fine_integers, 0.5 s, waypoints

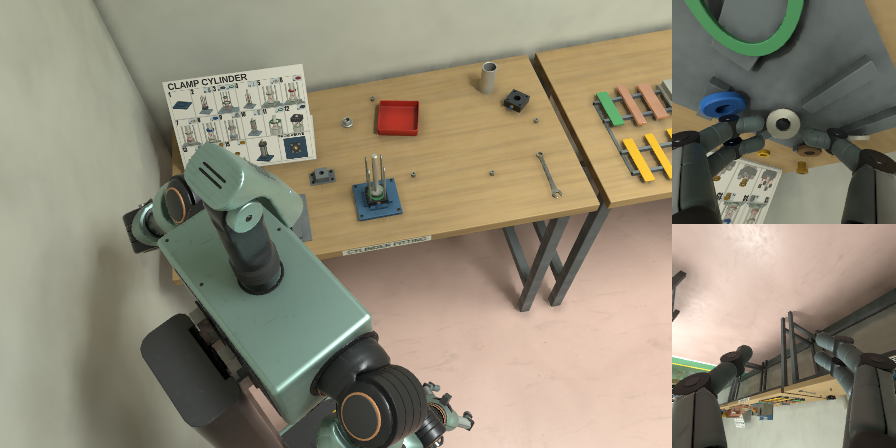R 283 -207 946, 52 12 -85, -23 97 0, 70, tips 0 -44 145, 12 43 147, -12 43 147. L 233 580 876, -4 49 -87, -99 -13 -2, 37, tips 0 28 129, 12 -27 131, -12 -27 131. Base. Camera -69 -425 2317, 28 47 -84, 77 -63 -9
28289,-20723,94647,-2978,25698,797,6973,0,-4412,14543,1152,4284,14655,-1152,4260,14669,23293,58000,87551,-20647,18064,5149,3744,0,2762,12912,1152,-2713,13098,-1152,-2670,13063,0,0,0

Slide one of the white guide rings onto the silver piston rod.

28286,-20724,94649,-2976,25708,807,6963,0,-4340,14513,1151,4262,14656,-1152,4252,14671,23559,58215,86685,-22408,15258,4422,3684,0,2715,12917,1152,-2732,13090,-1152,-2610,13067,8,-4,-2
